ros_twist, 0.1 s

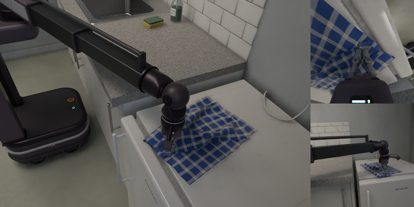R 412 -1048 866, -7 -9 -99, -83 56 1, 2. Camera 152 -1450 1473, 34 67 -66, 90 -43 3

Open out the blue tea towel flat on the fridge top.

twist: {linear: {x: 0.007, y: -0.011, z: -0.010}, angular: {x: 0.00, y: 0.00, z: 0.00}}
gripper: {position: 0.021}
